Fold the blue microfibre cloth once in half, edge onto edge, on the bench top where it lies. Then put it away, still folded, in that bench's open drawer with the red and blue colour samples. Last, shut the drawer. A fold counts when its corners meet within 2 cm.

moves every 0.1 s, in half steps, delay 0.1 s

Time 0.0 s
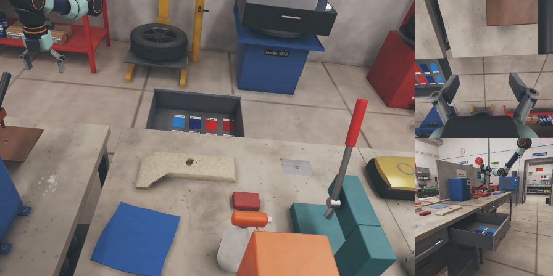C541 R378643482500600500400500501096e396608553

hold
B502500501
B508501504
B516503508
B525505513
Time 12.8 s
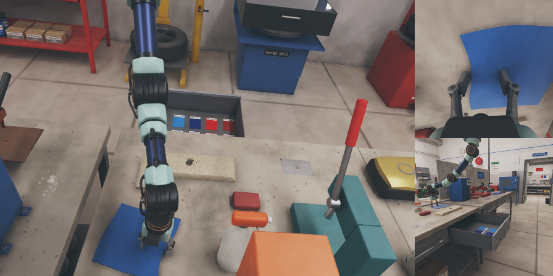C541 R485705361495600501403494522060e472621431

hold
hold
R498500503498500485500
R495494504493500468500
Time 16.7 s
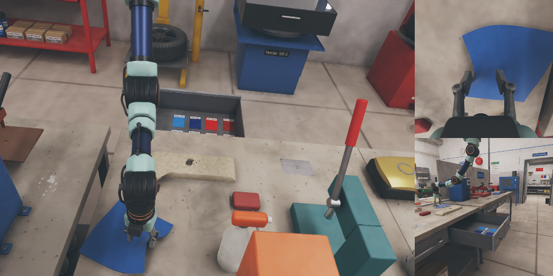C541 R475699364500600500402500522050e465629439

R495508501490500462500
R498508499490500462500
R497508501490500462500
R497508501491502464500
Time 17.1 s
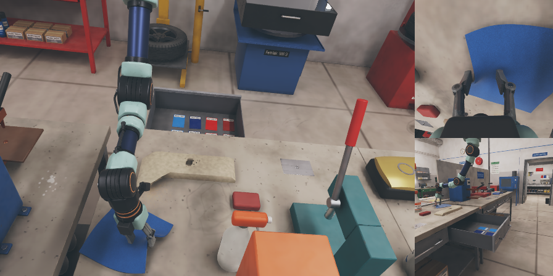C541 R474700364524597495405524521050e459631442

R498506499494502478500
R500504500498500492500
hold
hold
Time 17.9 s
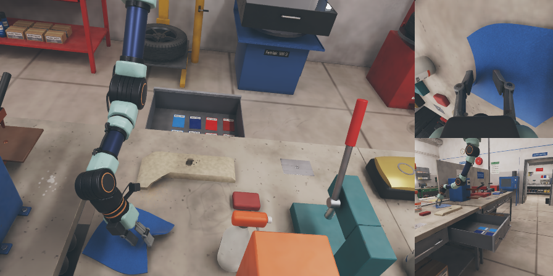C541 R474701364547588489415548519040e454632444

R509502501498500492490
hold
R502502501499500497497
hold
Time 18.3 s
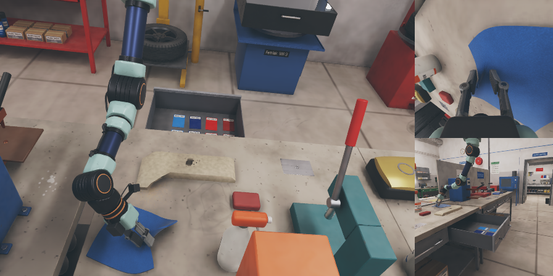C541 R476701363551585488417553519029e454632444

R500502500500500500500
hold
hold
R507500500502500504522
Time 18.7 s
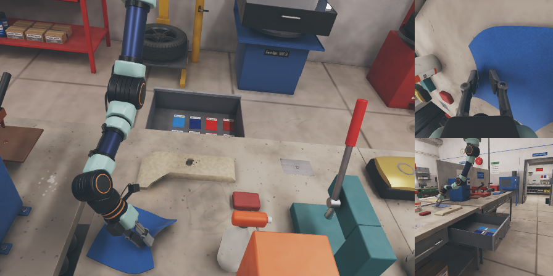C541 R476701363552585488417553519028e454632444

R514498497502500508500
R516498496503500511500
R513502498503500511500
R507504500502500508500
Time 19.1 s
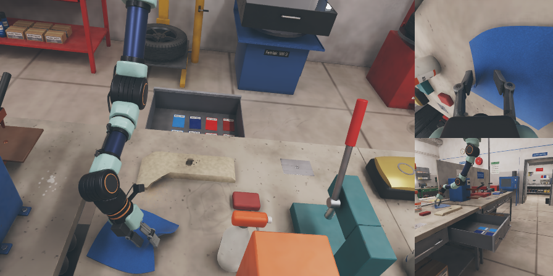C541 R478701363546588490414547520050e456631443

hold
R502502501500500500497
hold
R502502501500500500496
R502502501500500500509
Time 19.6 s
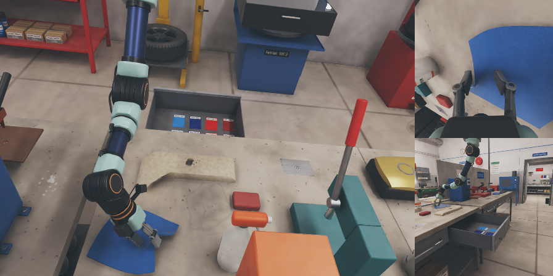C541 R479701363544589490413546520050e457631443

hold
hold
hold
R500502500500500500490
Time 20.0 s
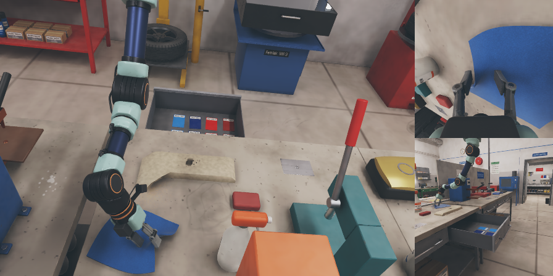C541 R479701363544589490413545520049e457632443

hold
R502502501500500500505
R502502501500500500509
hold
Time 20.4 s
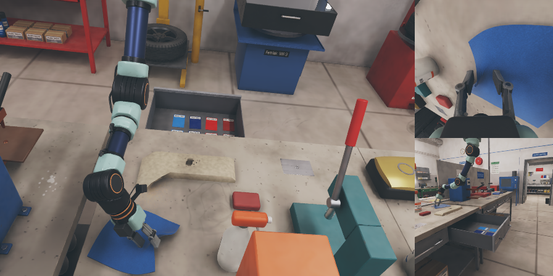C541 R479701363544589490413545520049e457632443

hold
R517504503504496512530
R535506504508492526500
R546510509507490532500
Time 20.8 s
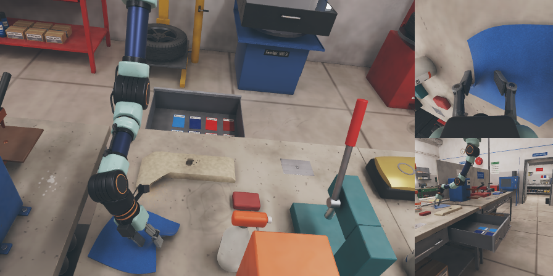C541 R482702363536593493409536518059e460631442

R545516515507488532500
R536516517505488531500
R526512515503488530500
R519512516503492525500
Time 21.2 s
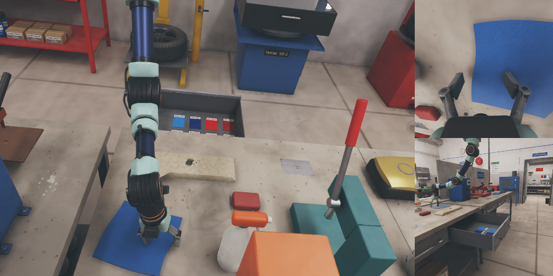C541 R490704366512599498401513511081e469629441

R513506510504494521500
R505496503503498518500
R502488501501500517500
R500490500500500512500
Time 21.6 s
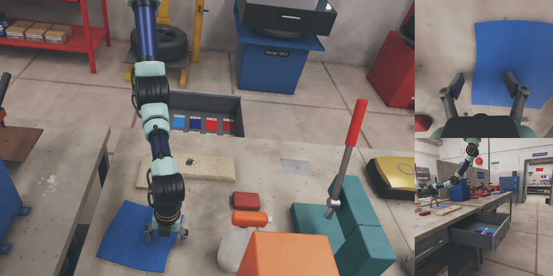C541 R491704368497600500400497508081e473627439

hold
R498498499
hold
R499500497500502500500
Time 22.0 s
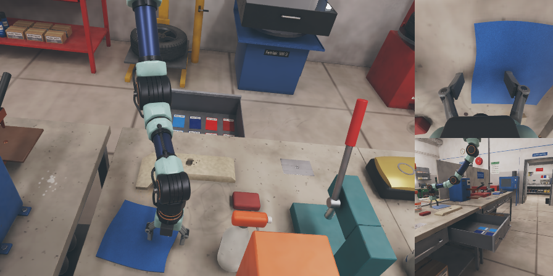C541 R492703368495600500400495508081e474627439

R494502487500516500500
R487504478500528500500
R490508482500522500500
R499512495
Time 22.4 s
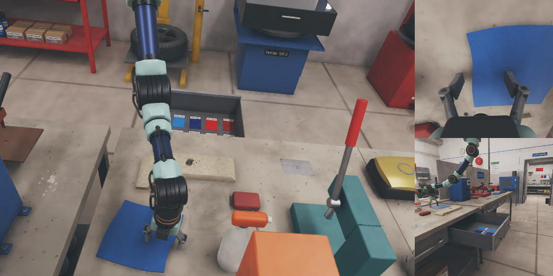C541 R490704364495600501403495522081e474624434

R502512501
R500512500
hold
hold
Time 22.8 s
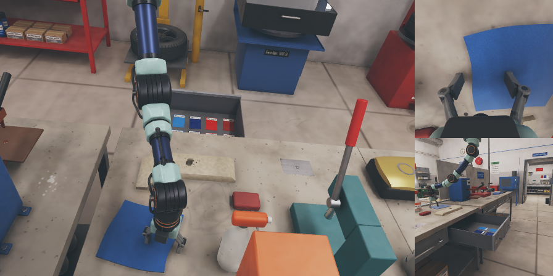C541 R490706364495600501403495523082e474623433

hold
R495502501500500500473
R489498503
R485496505502500501500
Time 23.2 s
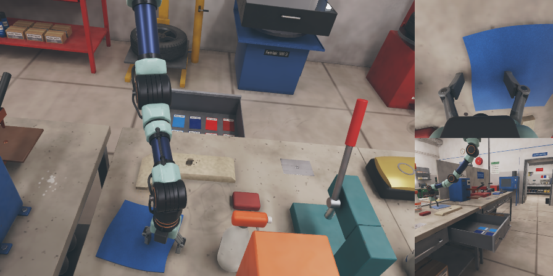C541 R489706364495600501403495523073e473623434

R485498505501500503500
R492502505
R495504504499500497500
R495500504496500484500
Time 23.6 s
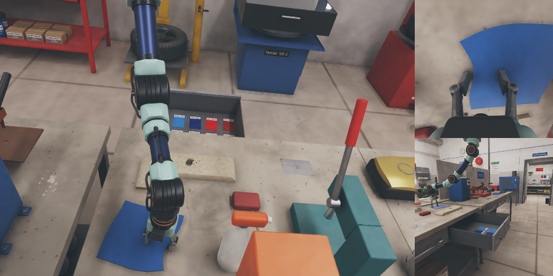C541 R487704365494600501403494523057e473625435

R495496504493500468500
R494494506492500463500
R495494504490500462500
R495496504490498462500
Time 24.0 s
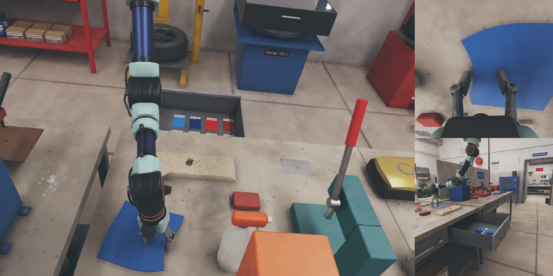C541 R486702365518598495404519523056e465631442

R492496505492498463500
R495500504494500475500
hold
R503504502500500496500
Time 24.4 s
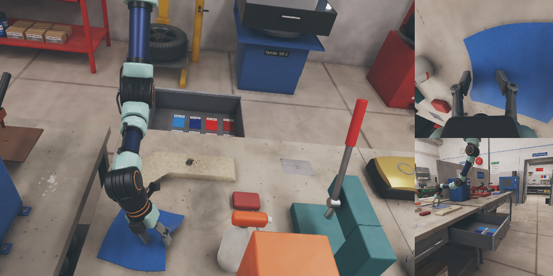C541 R485701365535593491409536521055e461633446

hold
hold
hold
R498492503499500495490
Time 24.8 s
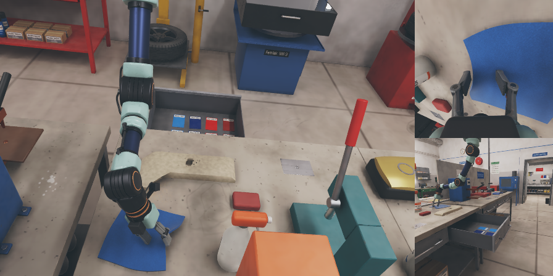C541 R485701365536593492409537521055e461633445

R495482504498500492490
R496484502498498492490
R501488498500500493460
R503492499500500496500
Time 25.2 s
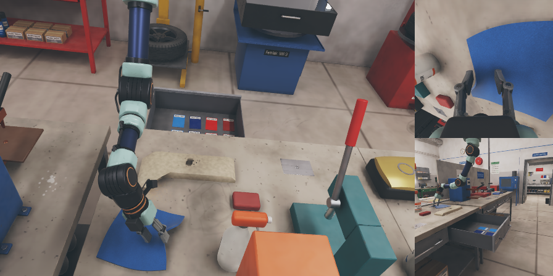C541 R484698366541591491412542521039e460634447

R503496499498500499461
R503500499500500500500
hold
hold
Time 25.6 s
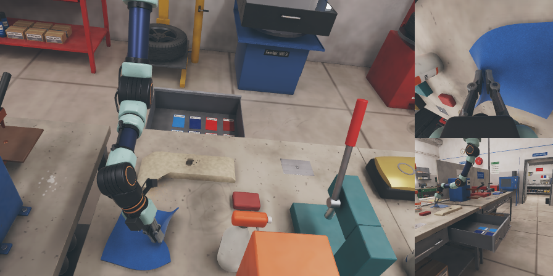C541 R485697365541591491412542521004e460633447

hold
R500500500
hold
hold
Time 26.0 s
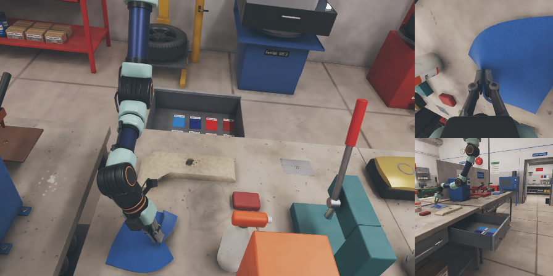C541 R485697365541591491412542521004e460633446

R499502502
hold
hold
R501502503
hold
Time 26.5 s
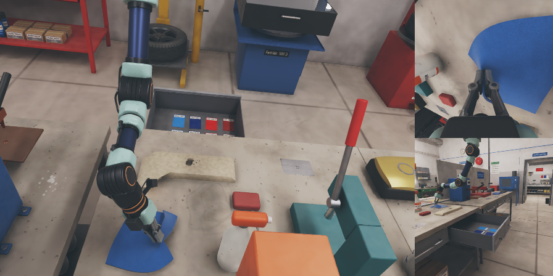C541 R485697365541591491412542521004e460634447

hold
hold
hold
R493482503503500514500
R486462503507500527500
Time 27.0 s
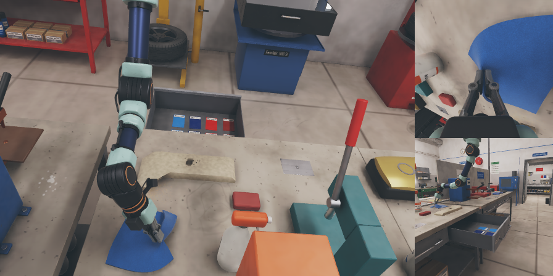C541 R484696366538592491410539521004e460634447

R482446503508500533500
R480438502509500536500
R481442505509500536500
R485450502510500534500
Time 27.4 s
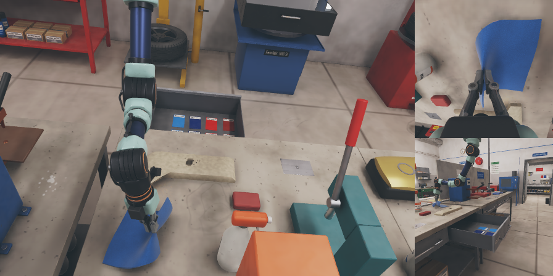C541 R480684367514599496404515523004e464633445

R487466502508500526500
R493480500506500517500
R497490501
hold
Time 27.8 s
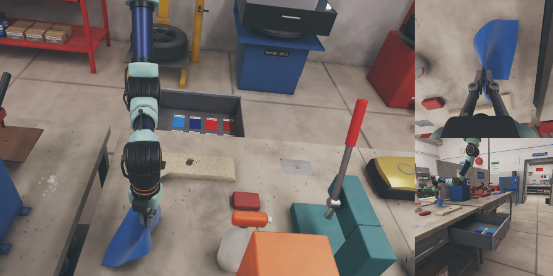C541 R478679367500600500403500523004e466630442

R498500499
hold
hold
hold
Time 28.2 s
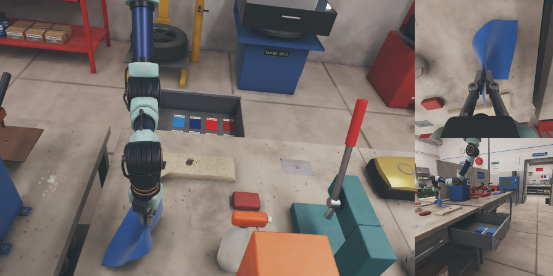C541 R478679367500600500403500523004e466630442

hold
hold
hold
hold
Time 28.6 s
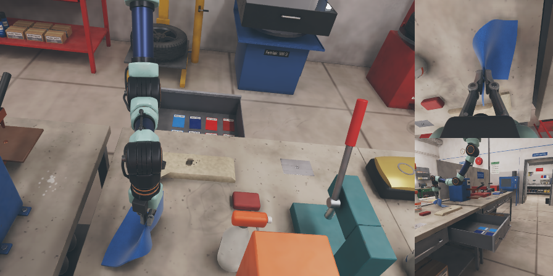C541 R478679367500600500403500523004e466630442

hold
hold
hold
hold
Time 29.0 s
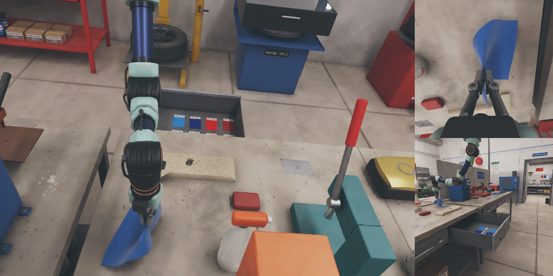C541 R478679367500600500403500523004e466630442

hold
hold
hold
hold
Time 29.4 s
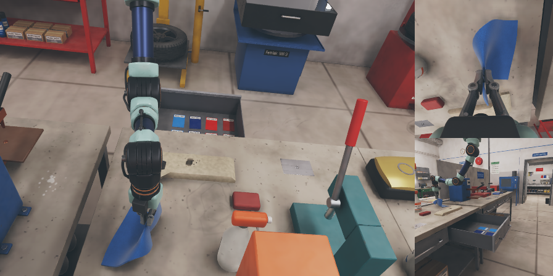C541 R478679367500600500403500523004e466630442

R519506495
R541512490
R558516486499500502500
R562520486
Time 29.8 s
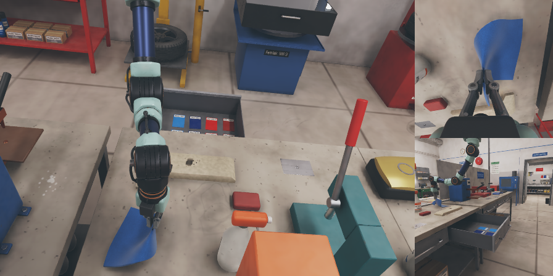C541 R486681365500600500403500523004e470628440

R557522487
R544520489
R525512494
hold
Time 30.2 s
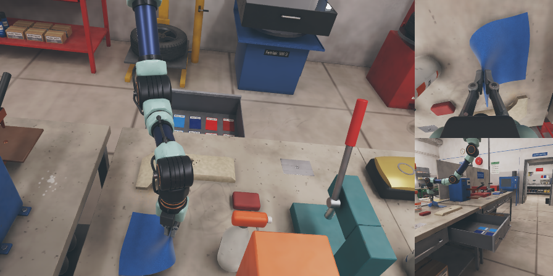C541 R496685363500600500403500523004e474625437

R500500500
hold
hold
hold
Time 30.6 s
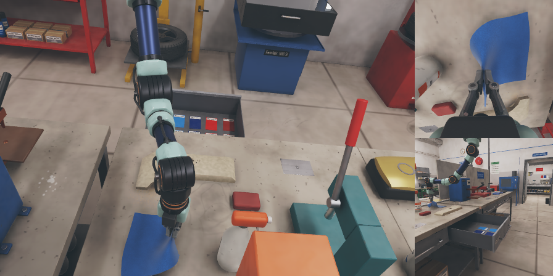C541 R496685363500600500403500523004e474625437

hold
hold
hold
hold
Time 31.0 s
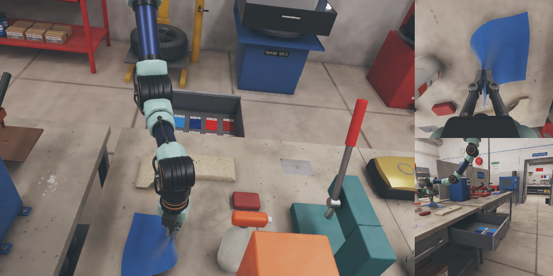C541 R496685363500600500403500523004e474625437

hold
hold
hold
R503510518
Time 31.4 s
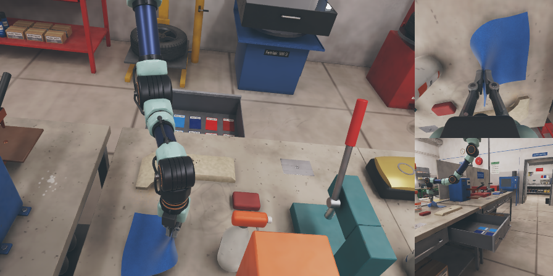C541 R496685363500600500403500523004e474625437

R506522536
R507532544
R508536537
R507538532
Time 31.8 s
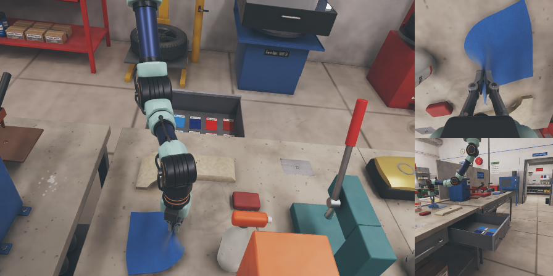C541 R497690370500600500403500523004e474630442

R505538526
R506538517
R507534511
R504522509
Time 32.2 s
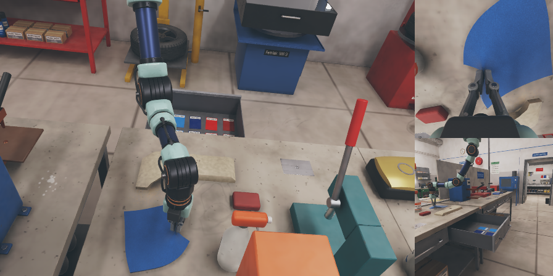C541 R498698375500600500403500523005e474632447

R501518510
hold
hold
hold
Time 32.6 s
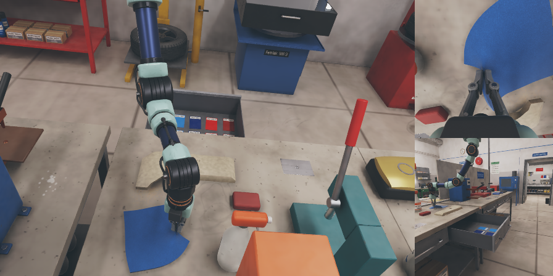C541 R499698375499600500403499523005e474632447

hold
hold
hold
hold
